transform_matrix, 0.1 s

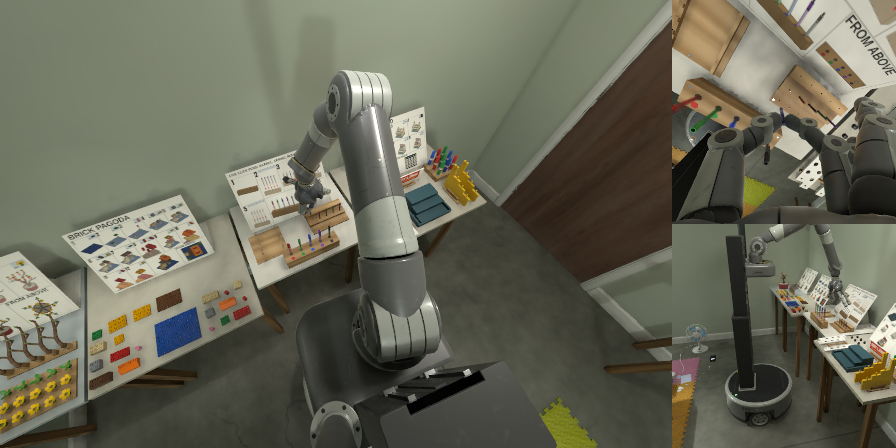R 641 19 966, 11 -2 -99, 66 -74 9, 1, tips 0 -14 175, 30 99 175, 0 10 178, -30 106 172. Base. Head -20 58. Camera 5 133 1849, 50 -18 -85, -34 -94 0
matrix: 0.740 0.663 0.109 0.641 0.668 -0.743 -0.018 0.019 0.069 0.086 -0.994 0.966; gripper: 0.001; thumb: 0.000 -0.014 0.175; index: 0.030 0.099 0.175; middle: 0.000 0.010 0.178; ring: -0.030 0.106 0.172
base: 0.000 0.000 0.000
head: -0.347 1.013

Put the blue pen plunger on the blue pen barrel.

matrix: 0.741 0.663 0.103 0.625 0.668 -0.744 -0.018 0.025 0.065 0.082 -0.995 0.982; gripper: 0.000; thumb: 0.000 -0.009 0.174; middle: 0.000 0.003 0.175; ring: -0.030 0.107 0.171
